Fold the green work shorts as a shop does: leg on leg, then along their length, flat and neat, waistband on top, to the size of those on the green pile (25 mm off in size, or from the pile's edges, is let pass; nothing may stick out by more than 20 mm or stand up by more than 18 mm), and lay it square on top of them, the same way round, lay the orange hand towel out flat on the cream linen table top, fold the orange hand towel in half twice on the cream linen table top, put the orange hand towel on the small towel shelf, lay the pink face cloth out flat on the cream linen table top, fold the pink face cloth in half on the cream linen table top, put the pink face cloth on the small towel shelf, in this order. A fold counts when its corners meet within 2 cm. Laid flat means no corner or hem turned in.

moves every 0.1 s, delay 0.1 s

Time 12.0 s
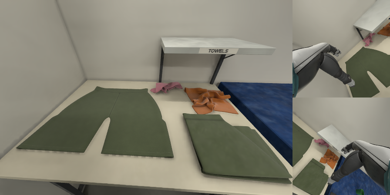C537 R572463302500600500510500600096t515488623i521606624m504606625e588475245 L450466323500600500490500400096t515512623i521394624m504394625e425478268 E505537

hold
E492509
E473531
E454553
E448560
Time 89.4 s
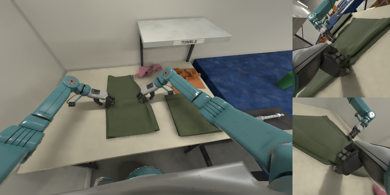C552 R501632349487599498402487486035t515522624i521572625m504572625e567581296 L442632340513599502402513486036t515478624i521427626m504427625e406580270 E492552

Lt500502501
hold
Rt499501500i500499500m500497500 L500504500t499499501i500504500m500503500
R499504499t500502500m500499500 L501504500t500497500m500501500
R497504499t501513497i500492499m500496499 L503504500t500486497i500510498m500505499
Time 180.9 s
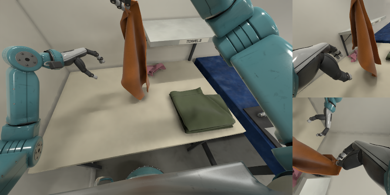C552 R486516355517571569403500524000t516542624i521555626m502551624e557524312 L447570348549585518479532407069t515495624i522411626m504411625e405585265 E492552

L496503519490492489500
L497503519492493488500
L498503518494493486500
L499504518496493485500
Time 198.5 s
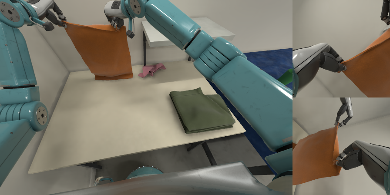C552 R469542388487575565412461527000t516542623i521555626m501551624e551539312 L413537383503576565497565424000t511464626i517448626m504450626e412567283 E492552

R504522475495499496500 L503522474494502501500e496520486
R504522476495498496500 L503523475495503501500e497519485
R504523477495498497500 L503523476495503500500
R504522476495499497500 L503523476494503500500
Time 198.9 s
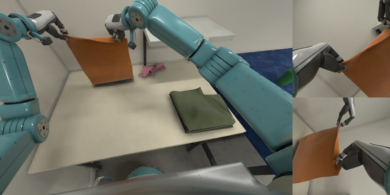C552 R470551377490579560409468527000t516542623i521555626m501551624e557544312 L415546371504581559493559419000t511464626i517448626m504450626e410575276 E492552

R504524476495499496500 L503524476494502501500
R504524477495499496500 L503524476494502501500
R504524477495499497500 L503524476494503500500
R504524477495498497500 L503524476495503500500
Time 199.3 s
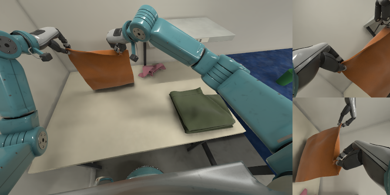C552 R471560367493583555407474527000t516542623i521555626m501551624e561550311 L416557361505585552490553415000t511464626i517449626m504450626e408582269 E492552

R504523477495498497500 L503524476495503501500
R504524477495499497500 L503524476494503501500
R504524476495499496500 L503524476494502500500
R504524476495499496500 L503524477495502500500
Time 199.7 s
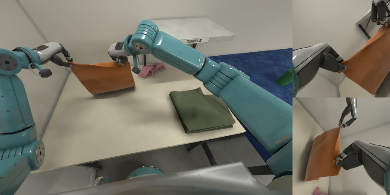C552 R473570357494587549406479527000t516542623i521555626m502551624e564555310 L417567351506589546486546412000t511464626i517449626m504450626e406588260 E492552

R504524477495498497500 L504524476495503501500
R504524477495498497500 L504524476494503501500
R505524476494498497500 L503524476494503501500
R504524476494498497500 L503524476495503501500e501510478
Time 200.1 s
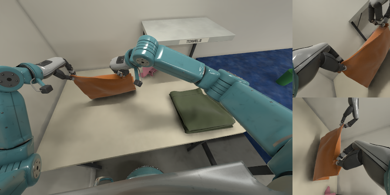C552 R474580347497590543404484525000t516542623i521555626m502551624e567560308 L419577341507592539483540410000t511464626i517449626m504450626e405593251 E492552

R504524477495497497500 L503524476495503501500
R504524477495497497500 L504524476494503501500
R504524477495498497500 L504524476494503501500
R504524476494498498500 L503524476495503501500
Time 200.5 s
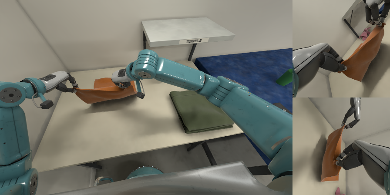C552 R475590337498593536403490522000t516542623i521555626m502551624e569565306 L420587331507594532478533408000t512465626i517449626m504450626e405598241 E492552

R504523476494497498500 L503525476495503501500
R504524477495497497500 L503524477495503502500
R504524477495497497500 L503524477495503502500
R504523477495498497500 L503524476495503501500
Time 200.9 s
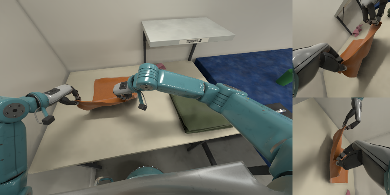C552 R477599327500596529402494519000t516542623i521555626m502551624e570570303 L421597321506596525474526407000t512465626i517449626m504450626e405600230 E492552

R504522478495498498500 L503522478495503501500
R503519481496498498500 L503520480495502501500e504503481
R503516485497498498500 L503516485496502501500e505502485
R502511489498499498500 L502511489
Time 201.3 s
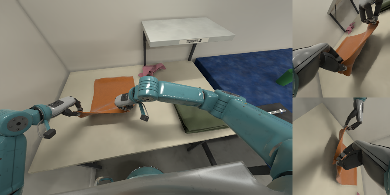C552 R478608317502597523401498516000t516542623i521555626m502550624e572575300 L422607312505598519470520407000t512465626i517449626m504450626e406601220 E492552

R502506494498499499500 L501505494499501500500
L500503497
L500501499499500500500
hold
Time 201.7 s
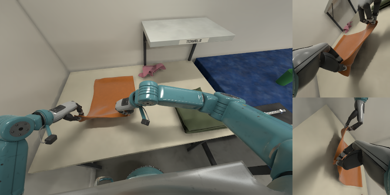C552 R479611314503598521401500514000t516542623i521555626m502550624e572576299 L423610309506598517469518407000t512465626i517449626m504450626e407602217 E492552

hold
hold
R501503497 L500503497
R501506494499500500500 L501506494499501501500
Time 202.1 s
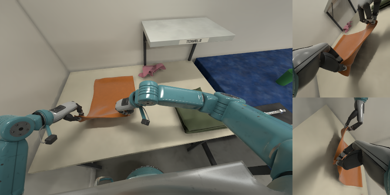C552 R479612314503598521401500514000t516542623i521555626m502550624e572576299 L423610309505598517469518406000t512465626i517449626m504450626e407602217 E492552

R502510490498499500500 L502510489498501501500
R503512488498499500500 L502513486497501501500
R504514485498499500500 L503515484496501501500
R504515483497498500500 L503516482496501501500
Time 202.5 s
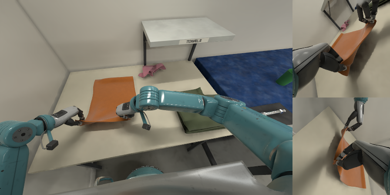C552 R479616310502598518401500513000t516542623i521555626m502550624e573578297 L424615304504599514468514406000t512465626i517449626m504450626e408602212 E492552

R504516481497498500500 L504517480496501501500
R504515481497498500500 L504516480496501501500
R505515480496498500500 L504515480496502501500
R505514480496498500500 L504515480496502502500
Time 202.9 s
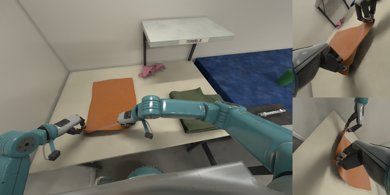C552 R480622302501599514401500510000t516542623i521554626m502550624e575582294 L425621296503600508466509406000t512465626i517448626m504450626e410601204 E492552

R504514479496498500500 L504514479495501502500e506498482
R504513479496498500500 L504513478495500502500e507498484
R504512481495497500500 L503512479495500502500e505497485
R504510482496497500500 L503510482495500501500e503496487
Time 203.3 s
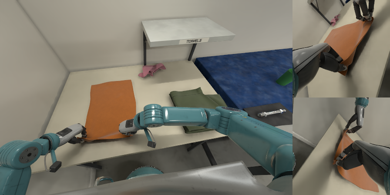C552 R482627293500600508400500507000t516542623i521554626m502550624e577585290 L427627287500600502465502406001t512465626i517448626m504450626e412599197 E492552

R503508486497498500500 L503507486496500501500e502496490
R503506489497499500500 L502505489497500501500e502497493
R502504494
L500502498
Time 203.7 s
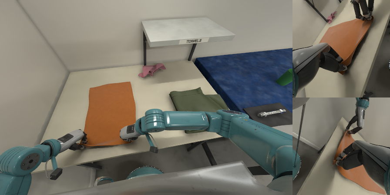C552 R483630288500600504400499504000t516542623i521554626m502550624e579587288 L427630281499600497466497406001t512465626i517449626m504450626e413598192 E492552

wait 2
Ri498473486 L500501499t505474491
Rt503523488i499483491m503497497 Lt504483494i503509497m500500498
Rt500499498i500502498m501509500 Lt503500498i503495500m500489501
Rt498481501i499517500m502520502 Lt503512499i503485500m500480500
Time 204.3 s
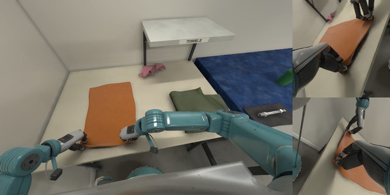C552 R483630287500600504400500504000t518542623i526554625m503552624e579587288 L427630281499600497466497406001t513465626i519448626m504449625e413598192 E492552

Rt497478501i496519500m501520501 Lt502515498i502479500m500482499
Rt499479501i497517500m501515501 Lt501514499i502481499m500486499
Rt500491500i498506500m501505500 Lt500506500i501491500
Rt500498500i499501500 Lm500497501
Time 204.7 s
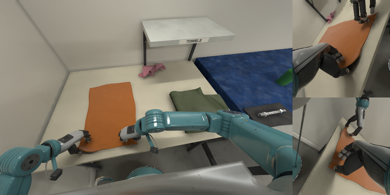C552 R483630287500600504400500504037t515521624i521573625m504573625e579587288 L427630281499600497465497406035t516479624i521428625m504429625e413598191 E492552

Rm500499500
Lt500499500i500501500
Ri500499500
hold
Rt500501500
Rt500497500i500504500m500504500 L500499500t500502500i500498500m500498500
R500496499 L500496498t500504500i500496500m500496500
R501492499501502500500 L500493496501501500500
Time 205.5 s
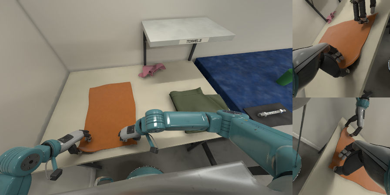C552 R483630287500600504400500504039t515520624i521574625m504574625e579587288 L427630281499600497465497406038t515480624i521427626m504427626e413598192 E492552

R502487499501503500500 L499488494502500499500
R502483499502504500500 L499484495503500498500
R502480501503506502500 L498483498504499498500
R502480502503509504500 L498488500504499499500
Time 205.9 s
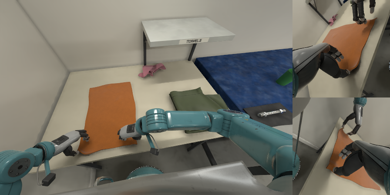C552 R484624287500600506400499509043t515518624i521576625m504576625e579587288 L427624279501600501465501406044t515483624i521424626m504424626e412596189 E492552

R502487502e503499500 L499494501
Re501497502
R500500500500500500500
hold
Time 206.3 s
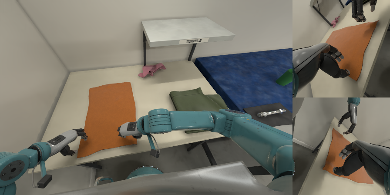C552 R484620288497600508401496516043t515518624i521576625m504576625e580587288 L427622279501600503466504406044t515483624i521424626m504424626e412596188 E492552

R500500501500501500500t500501500i500498500m500498500 L500500501500499500500t500498500i500501500m500501500
R500496507499503500500t501504500m500499500 L500497506i500502500m500502500
R500492514499505501500t500501500m500499500 L499494513501498499500
R500487524498508502500t500505500i500498500m500499500 L498490521501496499500
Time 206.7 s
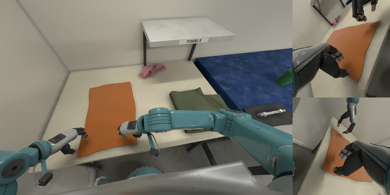C552 R484619290497600507402495519040t515520624i521575625m504575625e580587288 L427621281501600504467504406041t515481624i521425626m504425626e412596189 E492552

R500485531497511502500t500499500i501500500 L497487528501494499500
R500485538497513502500 L496487534502493500500e499513539
R500487542497514502500i500501500 L496489537502493500500e501512542
R500492543497515501500 L497493539501493500500
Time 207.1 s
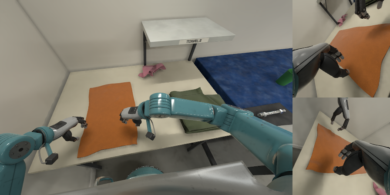C552 R484613304495600504407494536039t515520624i522574625m504574625e580584291 L425616294502600506476506403040t516481624i521425626m504425626e411601202 E492552

R500497543498516500500 L497497540500493500500
R499500544499517500500 L497499541499493500500
R499500544500517499500 L497500541499493500500
R500500544500517499500 L498500541499494500500
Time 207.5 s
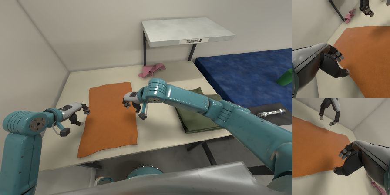C552 R484611322495600502418495557040t515519624i521575625m504574625e577582294 L424615311501600505486505401040t516481624i521425626m504425626e411604221 E492552

R500501545500517499500 L498499542499494500500
R500502545500517499500e483492509 L497499542499493500500
R499502546499517499500 L497500542499493500500
R499503546499517499500 L498500543499494500500
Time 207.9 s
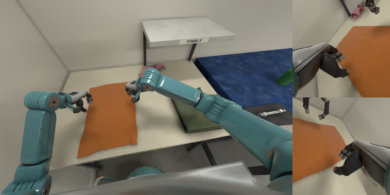C552 R484612339497600502432497574040t515519624i521575625m504574625e570579297 L423615327501600503494503400040t516481624i521425626m504425626e413602239 E492552

R499504545500517499500 L499500543499494500500
R499504542500516499500 L498499540500494501500
R499504538500514499500 L498499536500494501500
R499504530501511499500 L499500528500496500500
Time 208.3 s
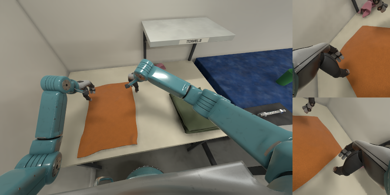C552 R484614360499600499455500589040t515519624i521575625m504574625e559575301 L422615347500600500504500400040t515481624i521425626m504425626e417597256 E492552

R500503521501507500500 L499501520500497500500
R500502511501504500500 L500501510
R500500504
L500500500
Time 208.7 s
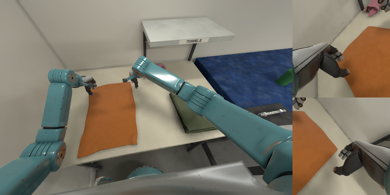C552 R484615368500600500464500593040t515519624i521575625m504574625e552572302 L422615354500600500508500400040t515481624i521425626m504425626e419593263 E492552

hold
B501500500
B508505500
B521513500
B533521500
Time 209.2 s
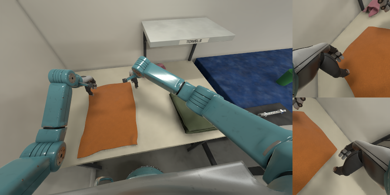C552 R484614368500600501464499593040t515519624i521575625m504574625e552572303 L422614354500600500508500400040t515481624i521425626m504425626e419593264 E492552

B538526499
B537525499
B529519500
B515510500
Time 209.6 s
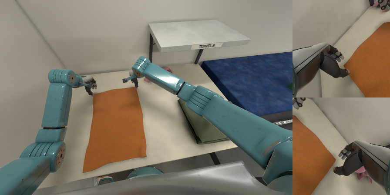C552 R484615368500600500464500593040t515519624i521575625m504574625e553572302 L422615354500600500508500400040t515481624i521425626m504425626e420593263 E492552

hold
hold
hold
hold
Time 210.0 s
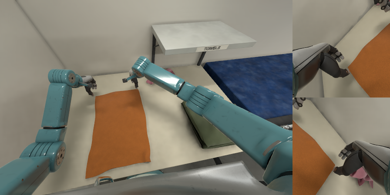C552 R484614368500600500463500593040t515519624i521575625m504574625e552572303 L422614354500600500508500400040t515481624i521425626m504425626e419593264 E492552

hold
hold
hold
hold
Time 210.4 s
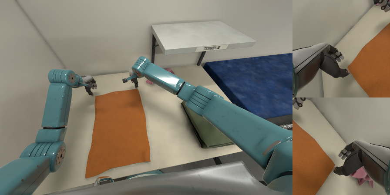C552 R484615368500600500463500593040t515519624i521575625m504574625e552572302 L422615354500600500508500400040t515481624i521425626m504425626e419593263 E492552

R499504501500501500500t500498500i500502500m500502500 L500504501t500502500i500498500m500498500
R499508501500502500500 L500508501
R499515502500503500500 L499515502500501500500
R498520503500504500500 L499520503
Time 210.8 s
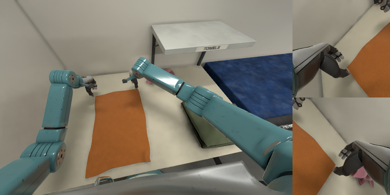C552 R484616368500600500465500594042t515518624i521576625m504575625e551572302 L422616354500600500508500400043t515482624i522424626m504424626e420594263 E492552

R498523502500505500500 L499523503500501500500
R499523501500505500500 L499523502
R499523501500504500500 L500523501
R500521501 L500522500
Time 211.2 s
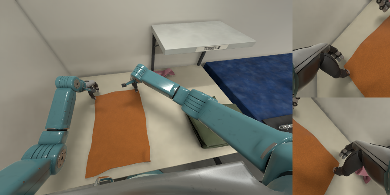C552 R483626369500600500471500596043t515518624i521576625m504576625e548574300 L422625355500600500507500400044t515482624i522424626m504424626e420595262 E492552

R500517500 L500517500
R500512499 L500511500
L500505500
hold
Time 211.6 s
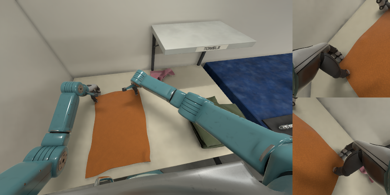C552 R483633369500600500473500596043t515518624i521576625m504576625e545576298 L422633355500600500507500400044t515483624i522424626m504424626e421596260 E492552

hold
Rt501502500i500498500m500498500 Lt500497500i500504500m500504500
Rt501504500i500495500m500496500 Lt500496500i500503500m500502500
Rm500496500 Lt501489499i499507499m500504499
Ri500496500m500496500 Lt501481497i499511498m500506498
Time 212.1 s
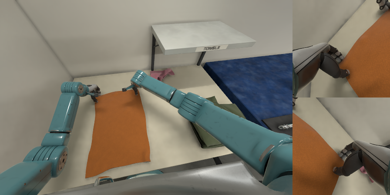C552 R483633369500600500473500596041t515518624i521575625m504574625e545576298 L422633356500600500507500400041t515482624i521426626m504426626e421596261 E492552

Rt501502500i500499500m500500501 Lt501480495i499512497m500507498
Rt501509499i500495499m500498500 Lt501483496i500509498m500506499
Rt502517497i500490498m500496499 Lt500494499i500504500
Rt502519496i500489498m500494498 Lt500502501i500499501
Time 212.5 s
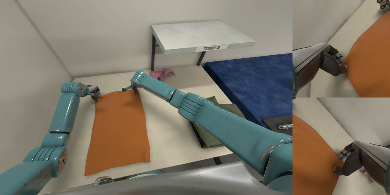C552 R483633369500600500473500596037t514519624i521571625m504572625e545576298 L422633355500600500507500400013t516464621i520438623m504433624e421596260 E492552

Rt502515497i500491499m500494499 Lt500505502m500501501
Rt500506500i500497500 Li500498501
Rt500505499i500496499m500496499 Lt500501501i500501500m500502500
Rt500506499i500495499m500495500 Lt500496499i500505499m500504499
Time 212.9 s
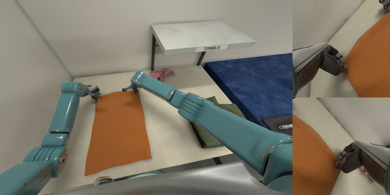C552 R483633369500600500473500596010t517537621i521560623m504565624e545576298 L422633355500600500507500400014t516464622i521437624m504434625e421596260 E492552

Rt500505499 Lt500497499i500504499
Rt500501500i500498500 Lt500499500i500501500m500502500
Rt499499501i500499500 Lt500502502m500500501
Rt499497502i500500501 Lt500504502i500498501m500499501
Rt499496502i500501501m500500501
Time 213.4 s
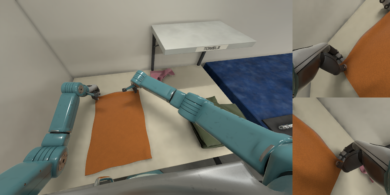C552 R483633369500600500473500596005t516539622i521558623m504560624e545576298 L422633355500600500507500400009t516463622i521440624m504438624e421596260 E492552

Lt499503501m500501500
Rt500503499i500496499m500497500 Lt500497499i500504499m500502499
Rt501510497i499492498m500495499 Lt500491497i500508498m500504499
Ri499491497m500495498 Lt501488496i500510497m500505498
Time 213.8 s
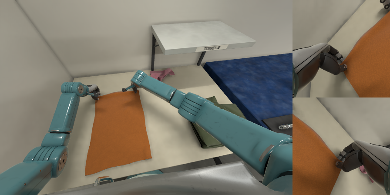C552 R483633369500600500473500596005t516538622i521558624m504559625e545576298 L422633355500600500507500400008t516463623i521440624m504439624e421596260 E492552

Ri499493498
Rt500506498i500494498m500497499 L500501501t501490497
Rt500504499i500496499m500498500 Lm500502500
Rt500502500i500497500m500499500 Li500507498m500503500
Rt500501500i500498500
Rt500501500
Rt500507498i500494498m500497499 Lt501489496i499509497m500503499
R500502500t501513495i499490496m500495498 Lt501488496
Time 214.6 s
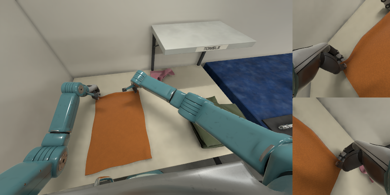C552 R483633369500600500473500596002t516539623i521556625m504557625e545576298 L422633355500600500507500400002t516460622i521443624m504444624e421596260 E492552

Rt501514495m500494498
Ri499490496
Li500510497m501503499
Rt501514495 Lt501488495
Lt501487495
R501498500 L501497499m500503499
R501493498i500489496 L501493498
R501487496 L501487496i499510496
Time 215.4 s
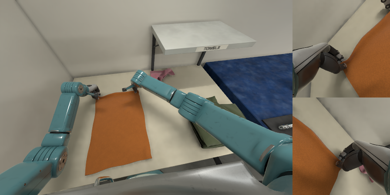C552 R484632369500600500473500596001t516539623i520556625m504556625e545576298 L422632355500600500507500400001t517460623i522443625m505444624e421596260 E492552

R500481494m501495498 L501481494500501500500m500503499
R501478490500499500500t501514495 L502478490500502500500
R502478487500498500500 L503478487500502500500
R504479483500497500500e518500503 L504479484500503500500
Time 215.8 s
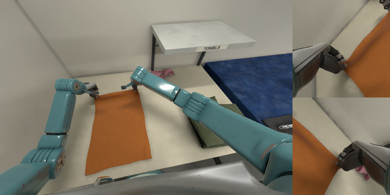C552 R484624366500600500472500596001t516540623i521556625m504555624e550577299 L423624352500600500505500400001t516460623i522443625m504445624e420596259 E492552

R505479481499497500500 L505479481500503500500m500503499
R505480479499497500500 L505481479499503500500
R504482478499497500500 L505483478499503500500
R505484478500497500500 L505484478499503500500t501486495
